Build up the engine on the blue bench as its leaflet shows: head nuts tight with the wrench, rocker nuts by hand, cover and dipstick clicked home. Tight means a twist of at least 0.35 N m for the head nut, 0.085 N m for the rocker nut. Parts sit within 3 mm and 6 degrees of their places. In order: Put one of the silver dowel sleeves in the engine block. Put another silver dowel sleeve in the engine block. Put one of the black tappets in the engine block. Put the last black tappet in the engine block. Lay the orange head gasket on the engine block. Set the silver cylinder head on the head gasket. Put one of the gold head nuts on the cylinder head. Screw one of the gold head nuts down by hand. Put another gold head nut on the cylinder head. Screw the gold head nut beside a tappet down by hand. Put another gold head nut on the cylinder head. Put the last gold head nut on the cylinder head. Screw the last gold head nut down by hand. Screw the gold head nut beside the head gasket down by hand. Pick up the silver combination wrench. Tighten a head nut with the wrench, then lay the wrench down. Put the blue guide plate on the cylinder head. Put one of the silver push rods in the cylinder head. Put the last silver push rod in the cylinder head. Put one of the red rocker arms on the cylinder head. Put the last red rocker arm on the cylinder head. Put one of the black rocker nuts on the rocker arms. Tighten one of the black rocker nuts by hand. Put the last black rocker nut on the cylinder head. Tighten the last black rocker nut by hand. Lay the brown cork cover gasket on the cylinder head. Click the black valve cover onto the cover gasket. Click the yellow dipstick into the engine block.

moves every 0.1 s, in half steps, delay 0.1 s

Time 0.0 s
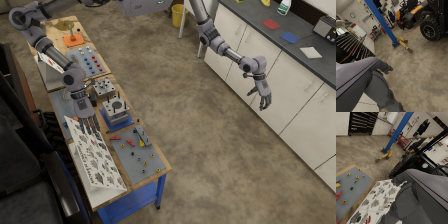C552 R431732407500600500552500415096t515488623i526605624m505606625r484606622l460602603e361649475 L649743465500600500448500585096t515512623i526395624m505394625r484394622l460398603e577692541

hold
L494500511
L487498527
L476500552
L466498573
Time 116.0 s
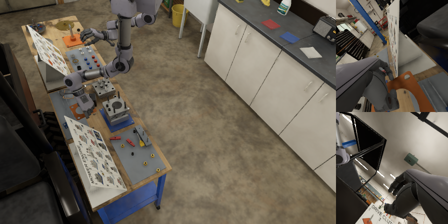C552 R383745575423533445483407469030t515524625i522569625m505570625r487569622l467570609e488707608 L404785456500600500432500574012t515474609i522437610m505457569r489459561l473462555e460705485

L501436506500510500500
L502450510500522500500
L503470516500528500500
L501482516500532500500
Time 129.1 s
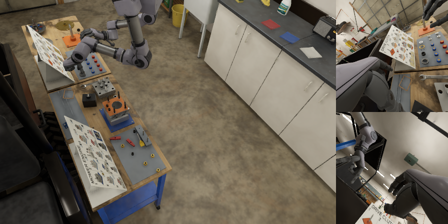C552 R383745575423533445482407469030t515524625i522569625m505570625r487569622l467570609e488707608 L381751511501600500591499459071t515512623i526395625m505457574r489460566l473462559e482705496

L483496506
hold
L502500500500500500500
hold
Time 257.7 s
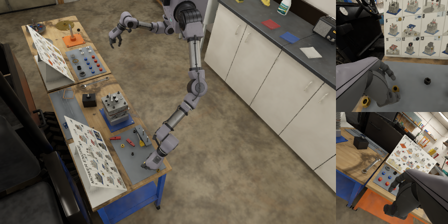C552 R425777615501600500411501454019t515522624i523571625m505543574r489540566l473537560e523745641 L497810394467590527546490588018t515477624i523430625m505456574r489460566l473462560e559720462

L500504500t500498500i500501500
L500510500t500497500i500502500
L498516500t500489498i499511498m500500498r500500498l500500498
L498518500t500498500i500502500m500500501r500500499l500501500
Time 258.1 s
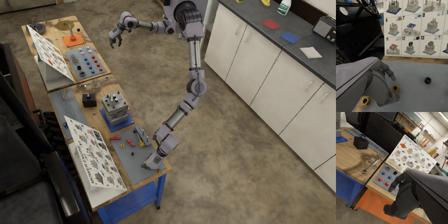C552 R425777615501600500411501454019t515522624i523571625m505543574r489540566l473537560e523745641 L497810394467591527546490588016t515475624i522431625m505456574r489460566l473462560e558721463

L500516500t500493499i499506499m500500499l500500499
L500512500t500504501i501496501m500500501r500500501l500500501
hold
hold
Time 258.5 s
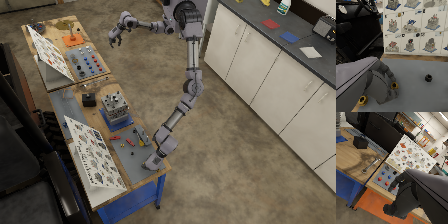C552 R425777615501600500411501454019t515522624i523571625m505543574r489540566l473537560e523745641 L497814394467591527546490588007t515469624i522437625m505456573r489460565l473462559e554722463

hold
Lt500497500i500499501
Lt500494500i500503501
Lt500494500
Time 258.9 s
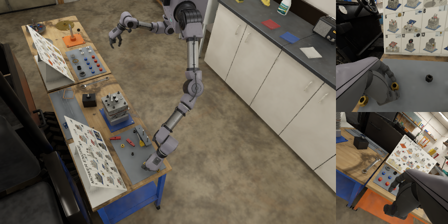C552 R425777615501600500411501454019t515522624i523571625m505543574r489540566l473537560e523745641 L497814394467591527546491588010t515472625i522436625m505456574r489460566l473462560e554722463

L500502502t500495500i500505500
Lt500495500i500506500
Lt500499499i500502499
Lt501495498i500506498m500500499r500500499l500500499
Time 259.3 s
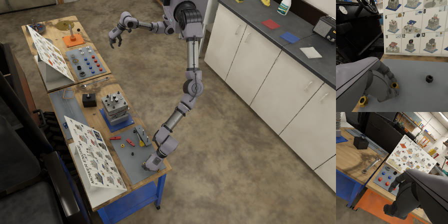C552 R425777614501600500411501454019t515522624i523571625m505543574r489540566l473537560e523745641 L497813394467591527546491588004t515467625i522439627m505456574r489460566l473462560e554722463

Lt501490497i499510496m500500497r500500497l500500497
Lt501488497i499512496
Lt501489497m500500497r500500497
Lm500500497r500500497l500500498
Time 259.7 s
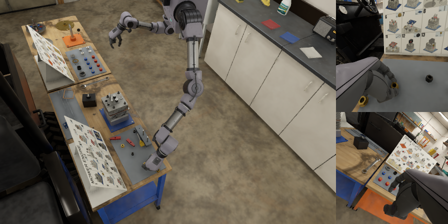C552 R425777615501600500411501454019t515522624i523571625m505543574r489540566l473537560e523745641 L497813394467591527546491588003t515466624i522440626m505456571r489460563l473462557e554722463

Lm500500497l500500498
Lm500500497r500500497l500500498
Lm500500497r500499497l500500498
hold
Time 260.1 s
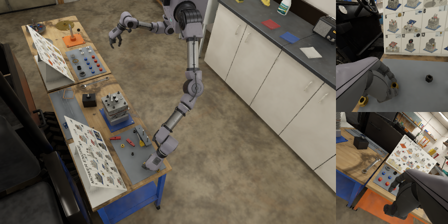C552 R425777615501600500411501454019t515522624i523571625m505543574r489540566l473537560e523745641 L497814394467591527546490588003t515466624i522440626m505456568r489460560l473462555e554722463

Lt502489497m500500497r500499497l500499498
hold
hold
L500496502m500499498r500499499l500499499
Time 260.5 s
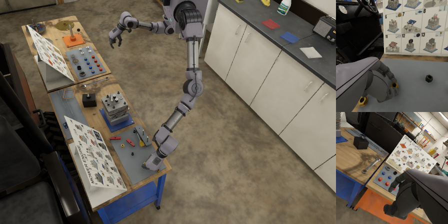C552 R425777615501600500411501454019t515522624i523571625m505543574r489540566l473537560e523745641 L497813394467591527546490588003t515466624i522440626m505456564r488459557l473461553e554722463

L500490502
L502480500t502491497i499510496r500498499l500499499
L502470498t502494498i499507498r500499500l500499499
L500446498t502496499i500505499m500500502r500500502l500500501
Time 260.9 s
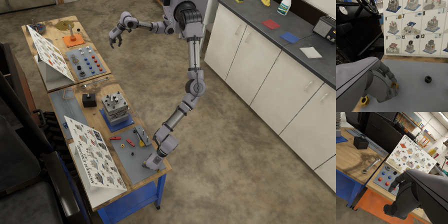C552 R425777615501600500411501454019t515522624i523571625m505543574r489540566l473537560e523745641 L497811394467591527546491588003t514466624i522440625m505455563r488457556l472460552e557721463

L497428505500498500500t502495499m500500503
L491426526500496500500t502494499i500506498r500501502l500501502
L482438551502494500500t501493498i499507497
L474446569502492502500t501492498i499509497l500500499
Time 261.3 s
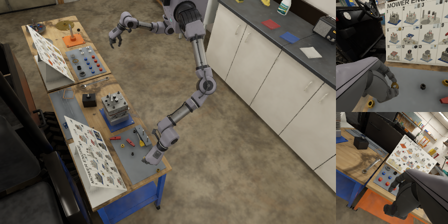C552 R425777614501600500411501454019t515522624i523571625m505543574r489540566l473537560e523745641 L496797397468591526544491589004t515467624i522440626m505455565r488458558l473461553e570714461

L472450571500490502500t501490497i499509497m500500498r500500499
L472452571500490502500t502489497i499510497r500499498l500499498
L473452573500490502500t503488496i499511496m500500498
L472452571502490502500
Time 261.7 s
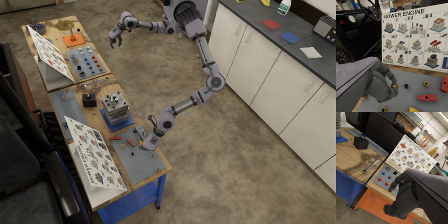C552 R425777615501600500411501454019t515522624i523571625m505543574r489540566l473537560e523745641 L490787412466591524538491592003t514466624i522440626m505455564r488457557l472460551e581708461

L474452569502490502500m500500499
L474452569500490500500t503489497i499512496
L474452571500490500500
L472452571502490500500
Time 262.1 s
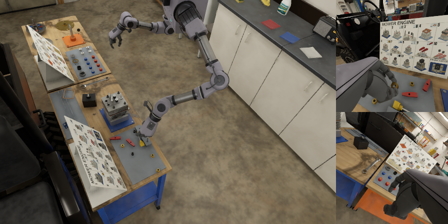C552 R425777615501600500411501454019t515522624i523571625m505543574r489540566l473537560e523745641 L485777426464591520531491595003t515466624i522440626m505455563r488457556l472460551e585703460

L472452571502490500500
L472454571502492500500
L470456572500492500500
L466470573500490502500
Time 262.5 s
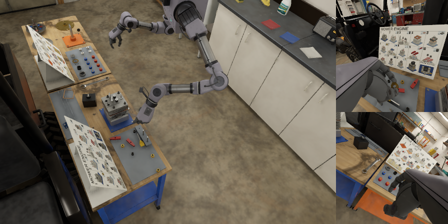C552 R425777615501600500411501454019t515522624i523571625m505543574r489540566l473537560e523745641 L479767440462591519524490596003t515466624i522440626m505455563r488457556l472460551e585707463

L461486576500488502500
L458498581500488500500
L456500579500490500500
L456502579500490500500
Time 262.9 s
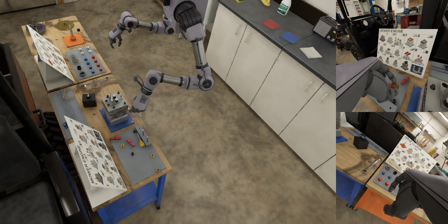C552 R425777615501600500411501454019t515522624i523571625m505543574r489540566l473537560e523745641 L471764456460591515516491598003t515466624i522440626m505455563r488457556l472460551e575734490

L457504577502490500500t503491497i499510496
L461512568502490498500i499509497
L467518554t502493498i499507498
L478524540500496500500t502495499i500505499m500500501r500500501l500500501
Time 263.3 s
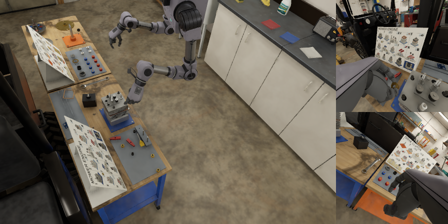C552 R425777615501600500411501454019t515522624i523571625m505543574r489540566l473537560e523745641 L463765471460591513509490599004t515467624i522440625m505455563r488457556l472460551e555746522

L489524523m500500502r500501502
L496516509m500501503l500501502
Lr500501502
hold
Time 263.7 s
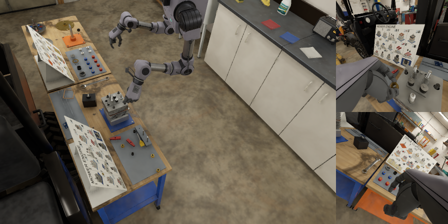C552 R425777615501600500411501454019t515522624i523571625m505543574r489540566l473537560e523745641 L460769475460591512508490599004t516467624i522440626m505456565r488458558l472461553e550746533

L500500500
hold
L500502500
L498504500
L500506500
L500506500
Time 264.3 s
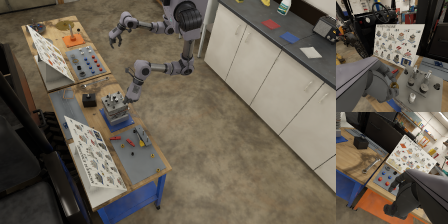C552 R425777615501600500411501454019t515522624i523571625m505543574r489540566l473537560e523745641 L460769475460591513508490599004t516467624i522440626m505456566r488458559l473461553e550746533

L500506500
L500506500t500494498m500500501l500500501
L500506500
hold
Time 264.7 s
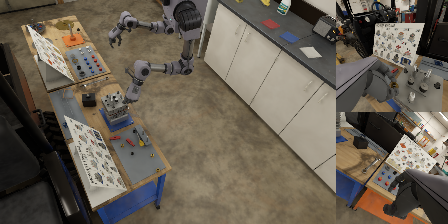C552 R425777615501600500411501454019t515522624i523571625m505543574r489540566l473537560e523745641 L460771475460591513508490599004t516467624i522440626m505456566r488458559l473461553e551746533

L500504500
L500504500
hold
hold
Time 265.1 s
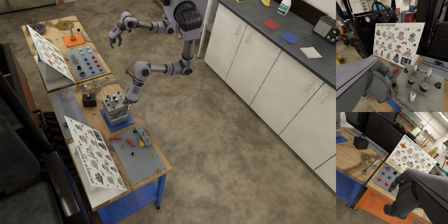C552 R425777615501600500411501454019t515522624i523571625m505543574r489540566l473537560e523745641 L460772475460591513508490599003t515467624i522440626m505456567r488458559l473461554e551746533

hold
L500502500
hold
L500504500
L500504500
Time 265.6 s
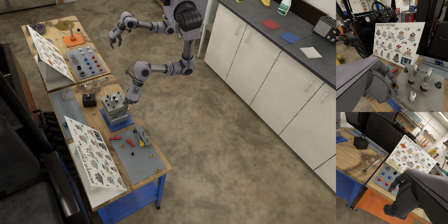C552 R425777615501600500411501454019t515522624i523571625m505543574r489540566l473537560e523745641 L460772475460591513508490599003t515467624i522440626m505456567r488458559l473461554e551746533

hold
L500502500
hold
hold
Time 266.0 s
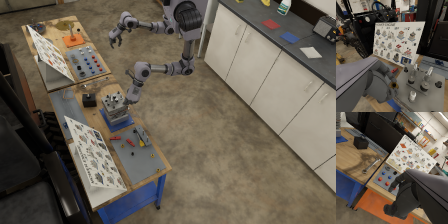C552 R425777615501600500411501454019t515522624i523571625m505543574r489540566l473537560e523745641 L460773475460591513508490599003t515467624i522440626m505456567r488458559l473461554e551746533

hold
L500502500
L500504502
L500504502t502495499
L500504500
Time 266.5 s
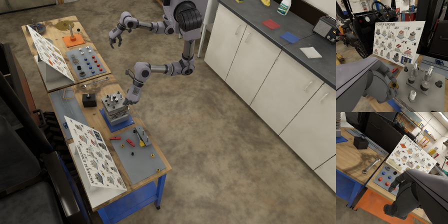C552 R425777615501600500411501454019t515522624i523571625m505543574r489540566l473537560e523745641 L460773475460591512508490599003t515466624i522440626m505456567r488458559l473461554e552746533

L500504500
hold
Lt501494499i499507498
Lt501492498i499508497m500500499r500500499l500500499
Li499509497m500499498l500499498
Lt502490497i499510496r500499498
L500504500500502500500t502488497i499511496m500499498r500499498l500499498
L500504500500508500500m500500498
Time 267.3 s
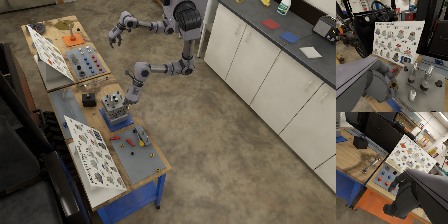C552 R425777615501600500411501454019t515522624i523571625m505543574r489540566l473537560e523745641 L460774475459591513508490599003t515466624i522440626m505455565r488458557l472460552e552746533

L500502500500518500500
L500502498500526500500t502489497m500500499
L500502498500534500500
L500502498500538500500
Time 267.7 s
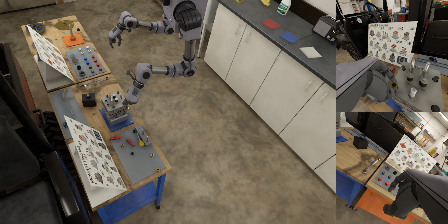C552 R425777615501600500411501454019t515522624i523571625m505543574r489540566l473537560e523745641 L460774475461590518522490597003t515466624i522440625m505455563r488457556l472460551e555746529

L500502498500538500500
L500502498500538500500
L498502498500538500500
L497502497500538500500
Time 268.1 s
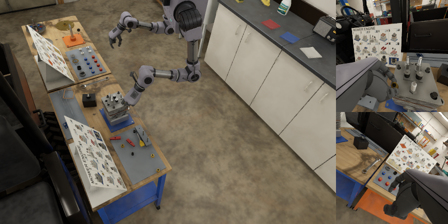C552 R425777615501600500411501454019t515522624i523571625m505543574r489540566l473537560e523745641 L460774475468591527547491588003t515466624i522440626m505455563r488457556l472460551e561745518

L498502498500538500500
L498502498500538500500
L498502498500536500500
L498502498502536500500
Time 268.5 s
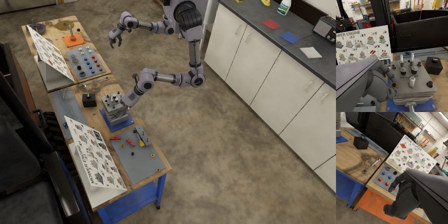C552 R425777614501600500411501454019t515522624i523571625m505543574r489540566l473537560e523745641 L460774474476591534569491572003t515466624i522440625m505455563r488457556l472460551e565742504

L498500498502538500500
L498500498500538500500
L498502498500538500500
L498500498500538500500
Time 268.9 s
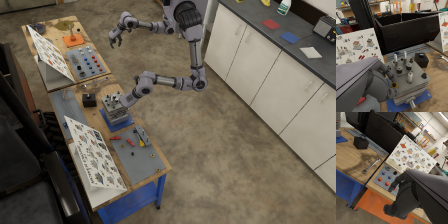C552 R425777615501600500411501454019t515522624i523571625m505543574r489540566l473537560e523745641 L460774474486591540585490551003t515466624i522440626m505455563r488457556l472460551e566738492

L498500498500536500500
L498500498500530500500
L498500498500522500500
L498502500500512500500
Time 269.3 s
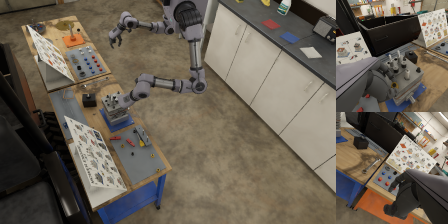C552 R425777615501600500411501454019t515522624i523571625m505543574r489540566l473537560e523745641 L460774474496591542595490530004t515466624i522440626m505455563r488457556l472460551e564734483

Lt502492497i499508497
L500500500t502494498i500507498
Lt502492498m500500501
Lt501495499i500505499
Lt500498500i500502500m500500501
Lt499500500i500500499m500500499
Lt500501500m500500499
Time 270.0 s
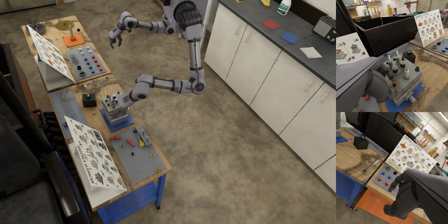C552 R425777615501600500411501454019t515522624i523571625m505543574r489540566l473537560e523745641 L459774474497591542596490527005t515468625i522440626m505455564r488457556l472460551e563734481

Li500499500
Lt500501499i500499500
Lt500503500i500497500
Lt500504500i500496500m500501503r500501503l500501502
Lt500504500m500501507r500501505l500501504
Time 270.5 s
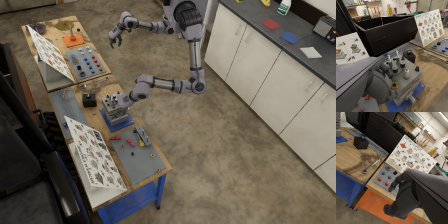C552 R425777615501600500411501454019t515522624i523571625m505543574r489540566l473537560e523745641 L460774474498591542596490527009t515470624i522437625m505455563r488457556l472460551e563734481

Lm500502507r500501505l500501504
Lm500500506r500501505l500501505
L500500500500494500500m500500505r500501505l500501504
L502500500500484500500r500501504l500501503
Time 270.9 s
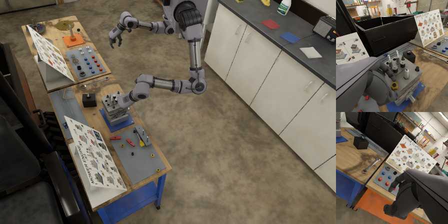C552 R425777615501600500411501454019t515522624i523571625m505543574r489540566l473537560e523745641 L459774474497591542596490527012t515473624i522434626m505457571r489459563l473461557e563734481

L504500501500474500500l500501502
L504500501500468500500
L503500503500464500500
L502500502500464500500
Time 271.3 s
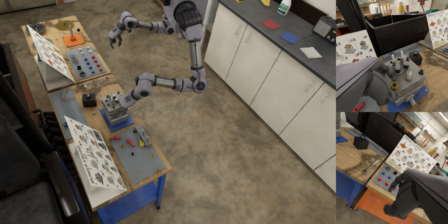C552 R425777615501600500411501454019t515522624i523571625m505543574r489540566l473537560e523745641 L460773474489591541589490545012t515473624i522434626m505457574r489460566l473462559e565735486

L503502503500464500500
L504502501500464500500
L503500503500464500500
L503500503500464500500
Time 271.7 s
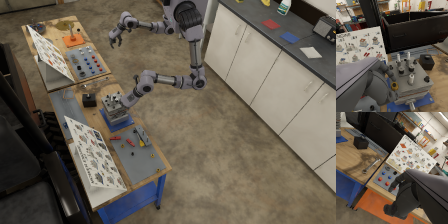C552 R425777615501600500411501454019t515522624i523571625m505543574r489540566l473537560e523745641 L460774474479591537574490566013t515473624i522434626m505457574r489460566l473463559e566740496

L501500504500464500500
L503502503500464500500
L500500502498466500500
L500500502500464498500
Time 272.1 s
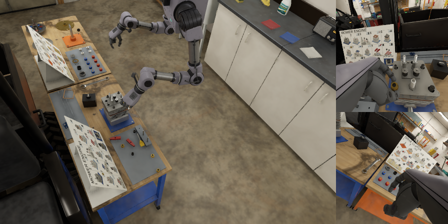C552 R425777615501600500411501454019t515522624i523571625m505543574r489540566l473537560e523745641 L460774475470590531555490583013t515473624i522434626m505457574r489460566l473463559e564743509

L501500504500464498500
L501500504500466500500
L501502504500470500500
L500502502500478500500
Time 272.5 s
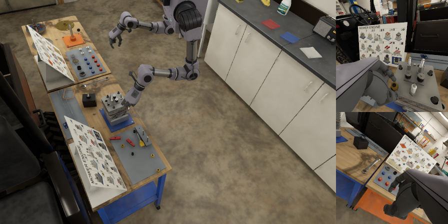C552 R425777615501600500411501454019t515522624i523571625m505543574r489540566l473537560e523745641 L460773475464590523533490594013t515473624i522434626m505457574r489460566l473463559e559746522

L500500502498488500500
hold
L500500500
hold
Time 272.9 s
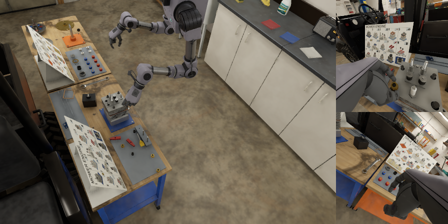C552 R425777615501600500411501454019t515522624i523571625m505543574r489540566l473537560e523745641 L460774475462591519526491596013t515473624i522434626m505457574r489460566l473463559e556746527

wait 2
L500502500t500499500i500502500
Lt500496500i499505500
Li499505500
Lt500496500i499506500
Lt500496500
